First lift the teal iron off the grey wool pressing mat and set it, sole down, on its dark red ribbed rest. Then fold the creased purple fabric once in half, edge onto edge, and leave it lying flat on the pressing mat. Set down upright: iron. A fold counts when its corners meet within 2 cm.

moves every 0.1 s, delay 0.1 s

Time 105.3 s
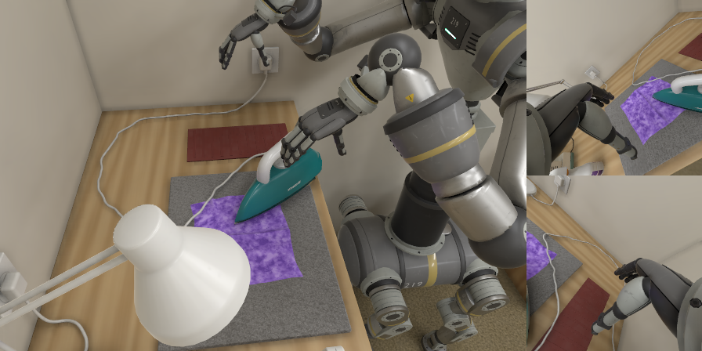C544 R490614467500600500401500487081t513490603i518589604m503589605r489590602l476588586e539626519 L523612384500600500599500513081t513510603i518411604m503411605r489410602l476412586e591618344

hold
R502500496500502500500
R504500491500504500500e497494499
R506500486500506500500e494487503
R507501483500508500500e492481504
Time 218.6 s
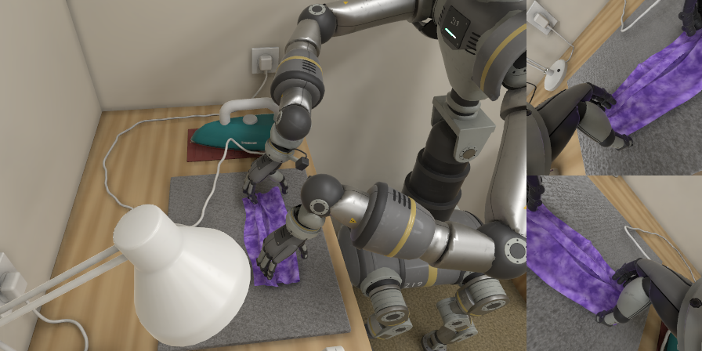C544 R505672414525597505405525483061t513502604i518576605m503576605r489577602l477575592e533601491 L513671369525597504596475515061t513497604i517424605m503424605r489423602l477422590e601637351

R499506497 L500506502
R499507498500501501500 L500507502500501501500
R500506499e501508499 L500507501
R501505499 L500505500
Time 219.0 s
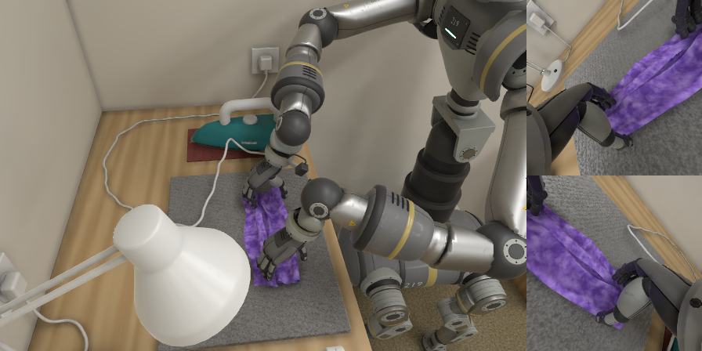C544 R505675413524597504404524484061t513502604i518576605m503576605r489577602l477575592e534604490 L513674369524597504596476514061t513497604i517424605m503424605r489423602l477422590e601638351

R500503500 L500503500
hold
hold
hold
hold
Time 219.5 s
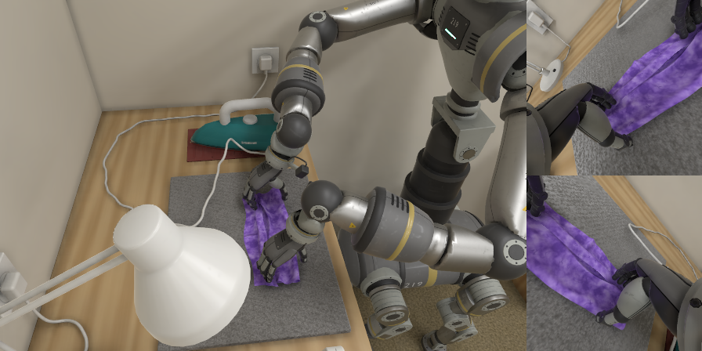C544 R505675413524597504404524484061t513502604i518576605m503576605r489577602l477575592e534605490 L513675369524597504596476514061t513497604i517424605m503424605r489423602l477422590e601638351

hold
R500501500 L500501500
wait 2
R500501500 L500501500
hold
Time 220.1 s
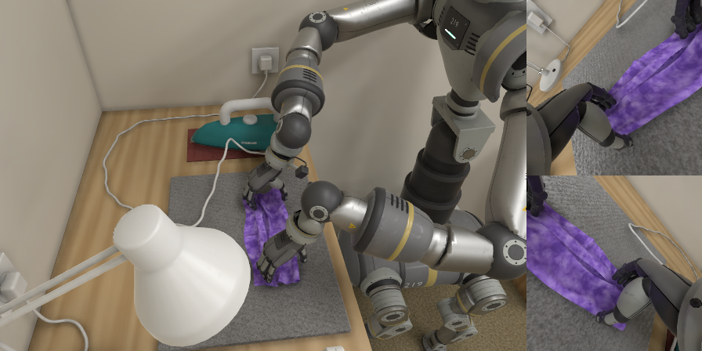C544 R505676413524597504404524484061t513502604i518576605m503576605r489577602l477575592e534605490 L513675369524597504596476514061t513497604i517424605m503424605r489423602l477422590e601638351

R500501500 L500501500
R499501500 L499501500
R497501499 L497501500
R496501499m500501501 L496501500
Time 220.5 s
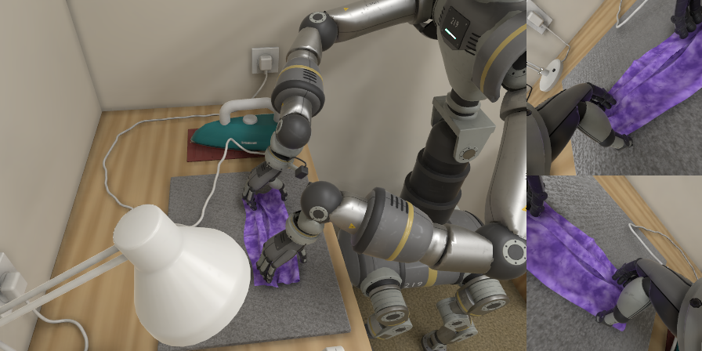C544 R504676413524597504404524484060t513502604i518576605m503575605r489577602l477575592e534605490 L512675369524597504596476514060t513497604i517424605m503424605r489423602l477422590e601638351

R495501499 L495502500m500499500
R495502500m500503501 L495502499i501498500
R495502500 L495501499
R495502500 L495501499m500498500
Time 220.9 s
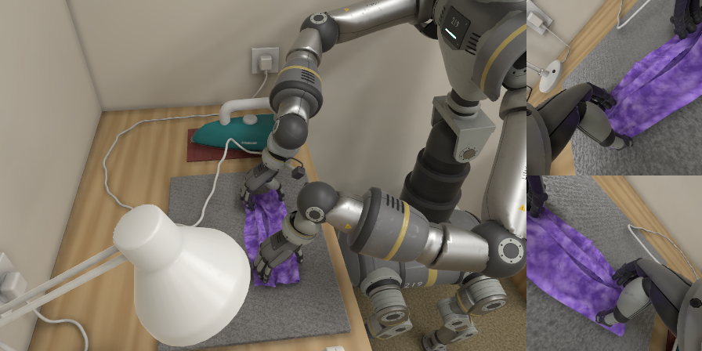C544 R502676413523597504404524484059t513502604i518576605m503573605r489577602l477575592e534605489 L511675369524597504596476514060t513498604i518425606m503424605r489423602l477422590e599638352

R495501500m500506500 L495502499
R495502500m500507500 L495502499i500497499m500498500
R494502499 L495502499i500496499
R494501499m500507501 L494502499
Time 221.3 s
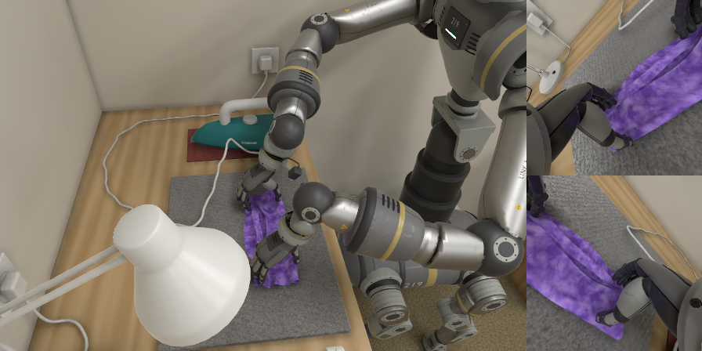C544 R501676413523597504404524484060t513502604i518575605m503574605r489577602l477575592e534606488 L509675369524597504596476514060t513498604i518425605m504424605r489423602l477422590e598638353

R495502500m500507501 L494501499i500496500m500497501
R495502500 L495502500
R496502500 L496502500
R496502499m500508500 L497502499
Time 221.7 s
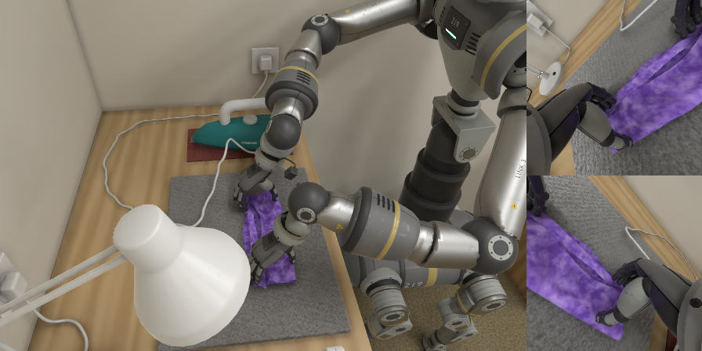C544 R499676412523597504404524484060t513502604i518576605m504575605r489577602l477575592e535606488 L507675369523597504596476514061t513498604i518423605m503424605r489423602l477422590e596638354

L498502499
Rl500503499 Li500499500m499496500
hold
Rm500506501
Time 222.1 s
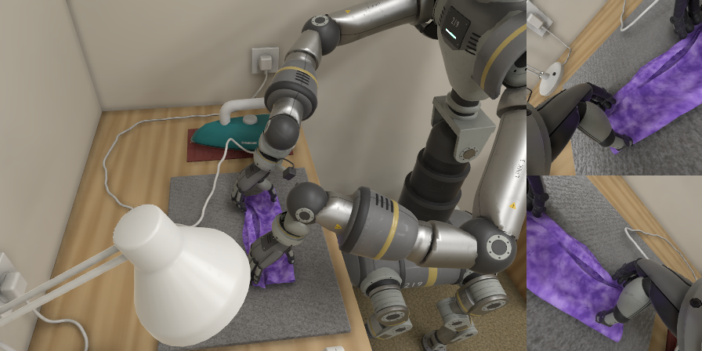C544 R498676412523597504404524484061t513502604i518576605m504577605r489577602l477577591e535606487 L506675369523597504596476514062t513498604i518423605m503424605r489423602l477422590e596638354

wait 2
Li500500501
hold
R499502500 L499502499m500497501
R498502500 L498502499i500500499
R497501500 L496502499m500498500
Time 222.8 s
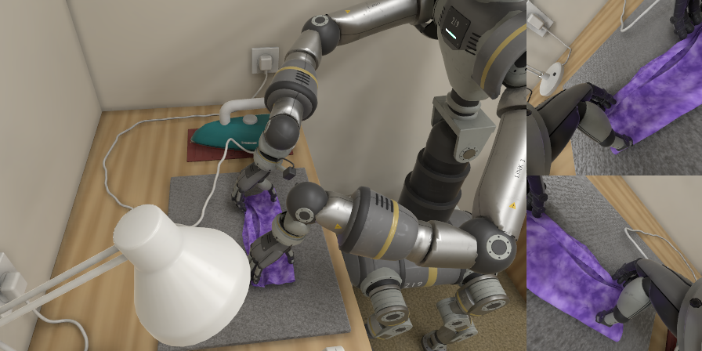C544 R498676412523597504404524484062t513502604i518576605m503577605r489577602l477578591e535606487 L506675369523597504596476514062t513498604i517423606m503423606r489423602l477422590e595638354

R496502500m500505500 L495502499m500498500
R495502500 L494502499
R494502500m500504500 L494502499
R494502500 L494502499
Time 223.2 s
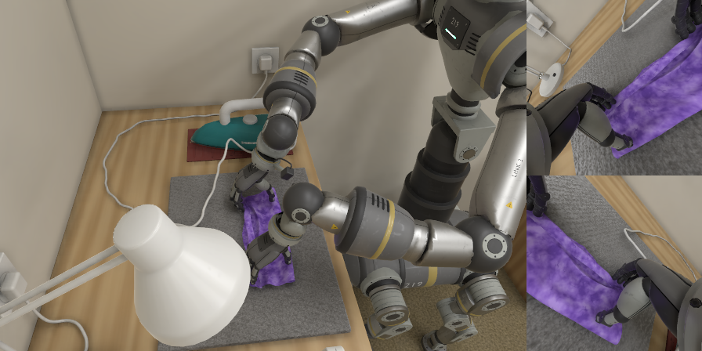C544 R497676412523597504404524484062t513502604i518576605m504578605r489577602l477578591e535606486 L504675368524597504596476514061t513498604i517423605m503424605r489423602l477422590e593638355

R495502500 L494502499
R495502500 L493502499m500496500
R494502499 L493502499
R494502499m499504500 L494502499
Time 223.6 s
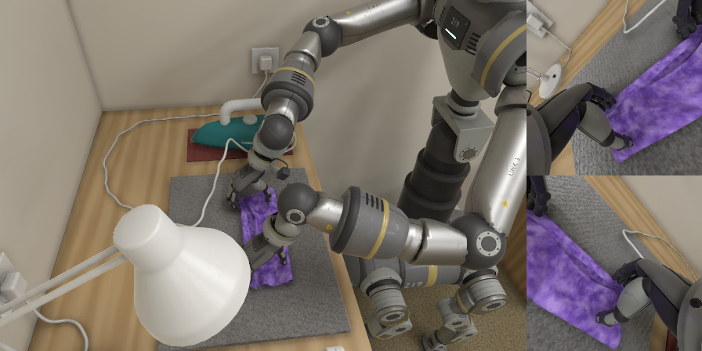C544 R495676412523597504404524484062t513502604i518576605m504577605r489577602l477578591e535606485 L502675368524597504596476514061t513498604i517424605m503424605r489423602l477422590e592638356

R495502500 L494502499
R495502500m499504501 L494503499m500495500
R496502500 L494503500
R497502500m500504501 L496502500i501499501
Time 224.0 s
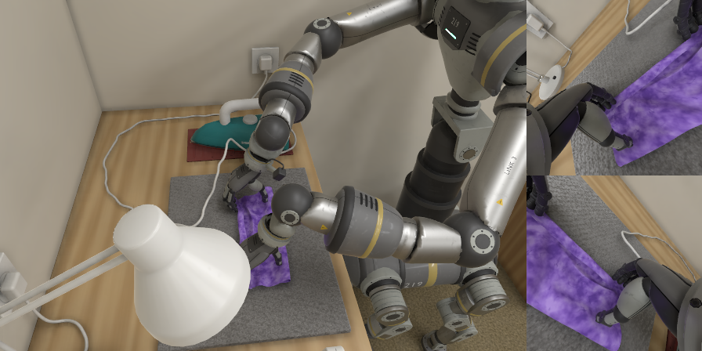C544 R493676411523597504404524484061t513502604i518576605m503576605r489577602l477578591e536607484 L499676368524597504596476514061t513498604i517424605m503424605r489423602l477422590e589638357

Lm500495501
hold
Rm500505500 L499503500
Li500498499
hold
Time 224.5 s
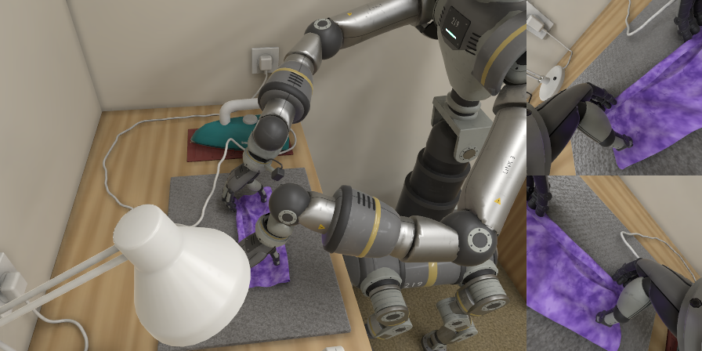C544 R492676411523597504404524484061t513502604i518576605m503576606r489577602l477578591e536607484 L499675368523597503596476514061t513498604i518425606m504423605r489423602l477422590e589638357

Rm500506500
R498501500 L498502500
R497499500e501504500 L498500499
R496497500 L497498499
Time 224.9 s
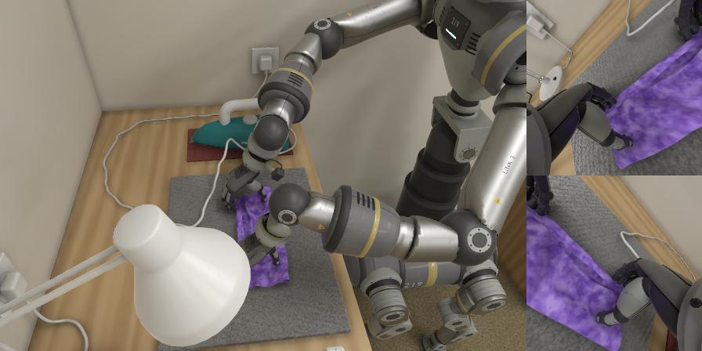C544 R492676411523597504404524484062t513502604i518576605m503579605r489577602l477578591e536607484 L498675368523597503596476514062t513498604i518423605m503424605r489423602l477422590e588638358

R496495500m500499500 L497495499i500501500m500496500
R497492500m500496500e501502501 L497493499i500501500
R498492500 L498492499m500502499
R498492500m500497500 L498491500m500504499
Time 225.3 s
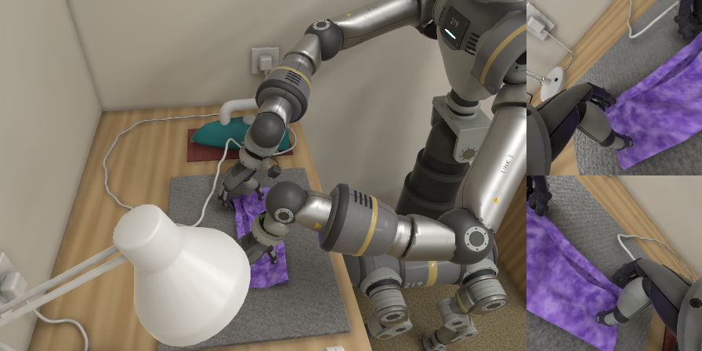C544 R491673411524597504404524484062t513502604i518576605m503578605r489577602l477578591e536608484 L497673367524597504596476514063t513498604i518424605m503420606r489423602l477422590e587636358

R498491500e499501502 L498491500m500503500
R499492500 L499492500
R500495500 L500495500
L500497500
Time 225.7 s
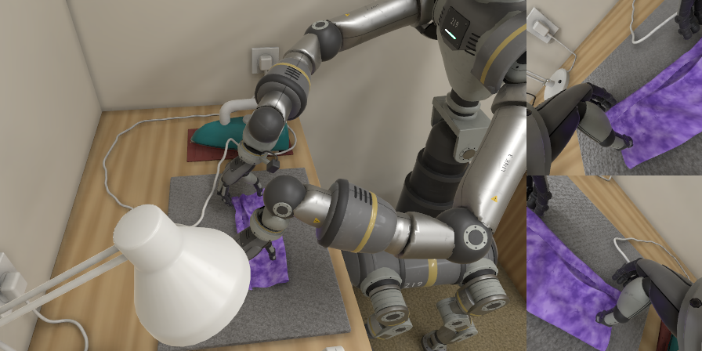C544 R490670411524597504404524484061t513502604i518576605m503576605r489577602l477578591e536608484 L497670367524597504596476514062t513498604i518424605m503423605r489423602l477422590e586636357

hold
hold
R502501501499500501500t500503501i500498501l500499500 L502501500500500501500t500499500i500502500m500501500r500501500l500503501
R505501502499499503500t500506501i500494501m500496500r500496500l500496501 L505502499499500503500t500495500i500505500m500504500r500505500l500508501
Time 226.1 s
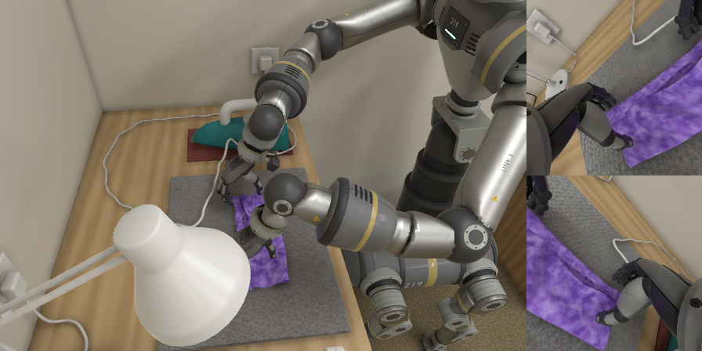C544 R490669411524597504404524484061t513502604i518576605m503576605r489577602l477578591e536608484 L497669367524597504596476514062t513498604i518424605m503423605r489423602l477422590e586635357

R506501504499499505500t500506500i500495500m500492500r500493500l500493501 L507502498499500505500t500492500i500506500m500507500r500508500l500508501
R507501505499500506500i500493500r500490500l500493501e498505513 L508502497500500506500t500495500i500506500m500510500r500505500l500506500
R507502505499500506500t500503500i500497500m500495500r500495500l500494500 L509503497500500506500t500495500i500505500m500505500r500505500l500503500
R508502505499499506500t500504500i500496500m500496500r500496500e499508514 L510503497499500507500t500496500i500505500m500504500r500504500
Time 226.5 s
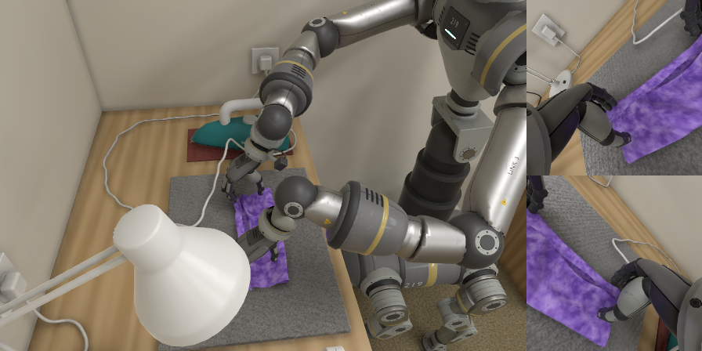C544 R492670413517598503403517483049t513509605i517570606m503570605r489570602l477571592e535609490 L499670367518598503597482514049t513491604i518430605m504430605r489430602l477431592e591637355

R508501505499499507500t500503500i500499500m500499500 L509503497499500507500i500502500m500501500
R508501506499500507500t500511499i500494499m500497499 L509503497499500507500t500489499i500506500m500504499
R508502505499500506500t500501500i500498500m500499500 L508503498499500506500t500499500i500501500m500501500
R508502504499499505500t500506499i500496499m500497499 L508503498499500506500
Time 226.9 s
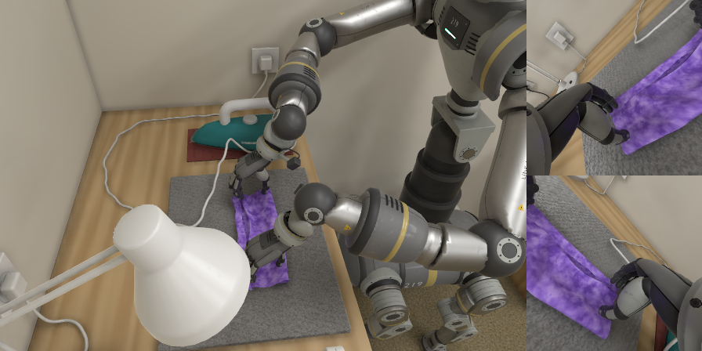C544 R495670415507600501402507482040t513514604i517566605m503567605r489566602l477568592e534611496 L503671365507600501599493514038t513486604i518435605m504434605r489434602l477432592e600638352

R506501504499499505500t500497500i500502500m500500501 L507502499499500505500
R504501503500500504500m500501500 L506502499500500504500
R502503502500500502500m500501500 L503503499
R501505501 L501505499
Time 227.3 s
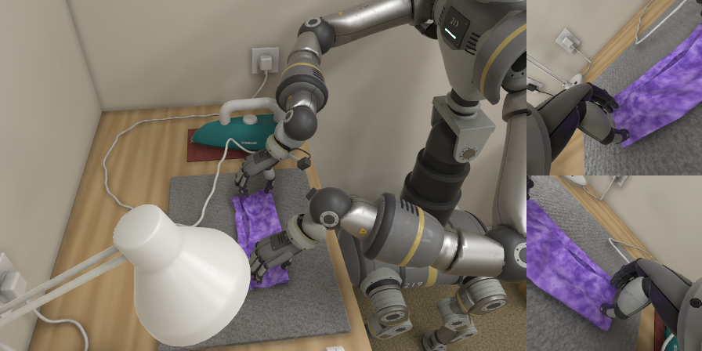C544 R498671417499600500402499481038t513514604i517565605m503566605r489566602l477568592e534612499 L506672365499600500599501514039t513487604i518435605m504435605r489434602l477432592e607639350

R500507501 L500507500
R499509500 L500509500
R500510500 L500509500
R500510500 L500507500
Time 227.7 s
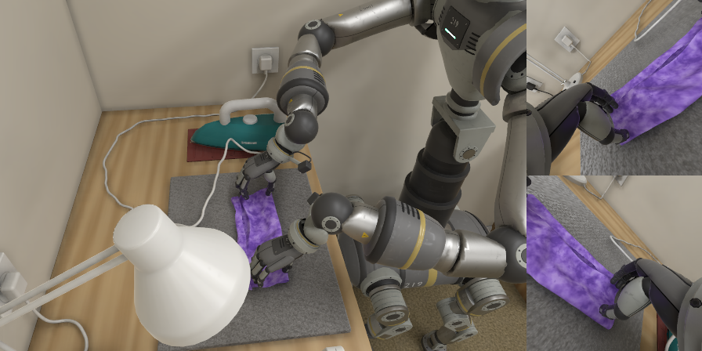C544 R498674417499600500402499481039t513514604i517566605m503566605r489566602l477568592e534614499 L506674365499600500599501514039t513487604i518435605m504435605r489434602l477432592e607640351

R500508500 L500506500
R500506500 L500505500
L501504500
R500501500
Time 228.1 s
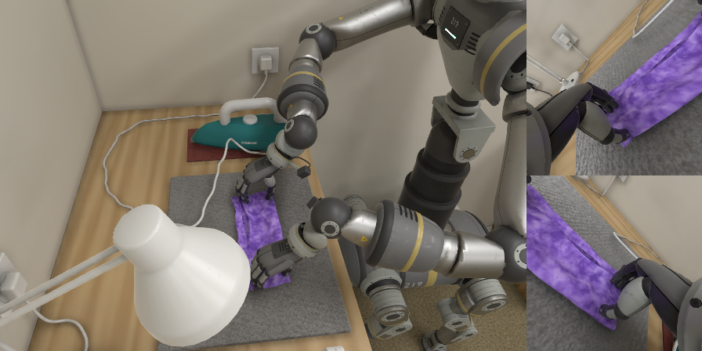C544 R498677417499600500402499481039t513514604i517566605m503566605r489566602l477568592e535616499 L506677365499600500599501514039t513486604i518435605m504435605r489434602l477432592e607641351

hold
hold
R500501500 L500501500
R500502500 L500502500
R500503500
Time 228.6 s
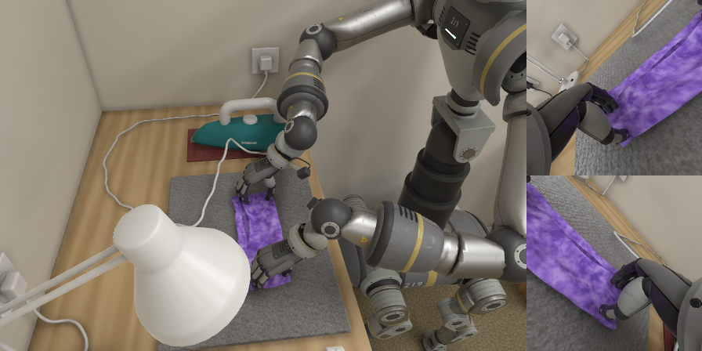C544 R498678417499600500402499481039t513514604i517566605m503566605r489566602l477568592e535616499 L506677365499600500599501514039t513486604i518435605m504434605r489434602l477432592e607641351

R500503500 L500503500
R500503500
R500504500 Lt499501500
hold
L500504500
hold
R500503500 L500503500
Rt500499501 Lt500502501
Rm500500501
hold
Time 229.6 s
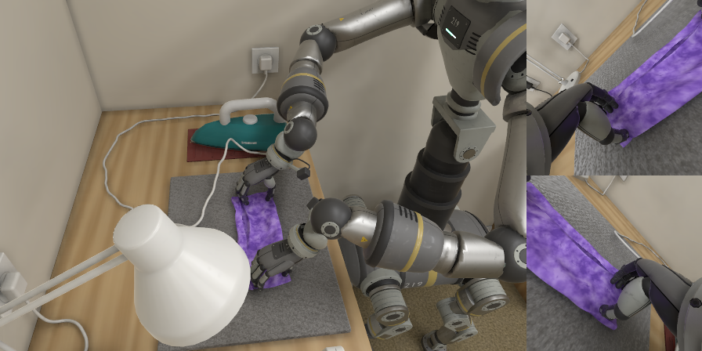C544 R498678417499600500402499481039t513513605i517566605m503565606r489566602l477568592e535616498 L506677365499600500599501514039t512486605i518435605m503434605r489434602l477432592e607641351

hold
Lt500502500
Rt500504500i500497500m500496500r500496500l500496500 Lt500497500i500503500m500504500r500503500l500504500
Rt500505500i500495501m500494500r500495500l500495500 Lt500495500i500505500m500505500r500505500l500505500
Ri500495500r500495500l500495500 L500504500m500505500r500505500l500505500
Rt500506500i500495500m500494500r500494500l500495500 Lt500494500i500504500m500505500r500505500l500505500
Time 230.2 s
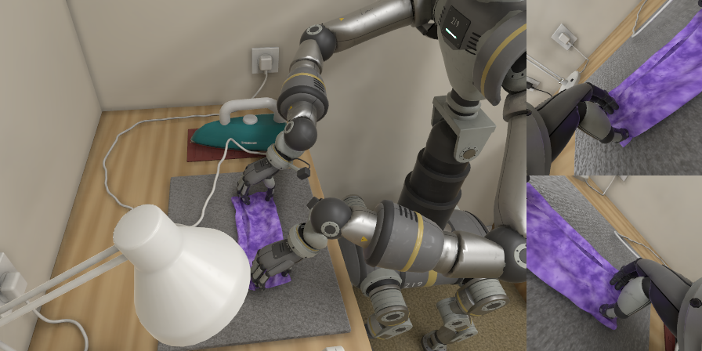C544 R498678417499600500402499481035t512514605i517562606m503561606r489562602l477563592e535616498 L506677365499600500599501514034t512485605i518439605m504438605r489437602l477436592e607641351

Rt500506500i500494500m500494500r500494500l500495500 Li500504500m500505500r500505500l500505500
Rt500507500i500495500m500494500r500494500l500495500 Lt500494499i500504500m500505500r500505500l500505500
Rt500508500i500494500m500494500r500494500l500495500 L499504499t500492499i500504500m500505500r500505500l500505500
Rt500504499i500494500m500494500r500494500l500495500 Lt501497499i500504500m500505500r500505500l500505500
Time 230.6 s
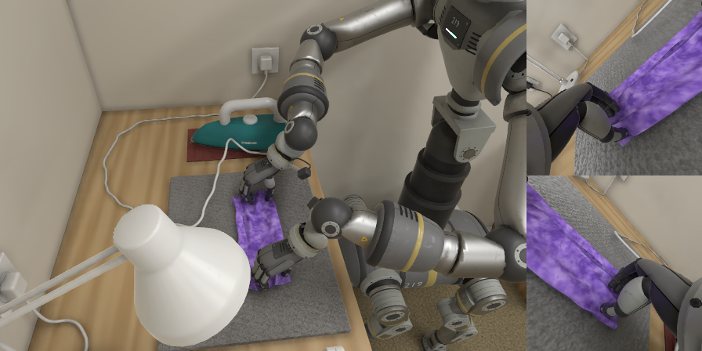C544 R498678417499600500402499481025t512516606i517555606m503553606r489554603l477557592e535616498 L506677365499600500599501514026t512483605i518444605m504445606r489444602l477443592e607641351

Ri500494500m500494500r500494500l500495500 Li500504500m500506500r500505500l500505500
Ri500494500m500494500r500494500l500495500 Li500505500m500506500r500505500l500505500
Ri500493500m500494500r500494500l500495500 Lt500499500i500505500m500505500r500505500l500505500
Ri500493500m500494500r500494499l500495500 Li500505500m500505500r500505500l500505500
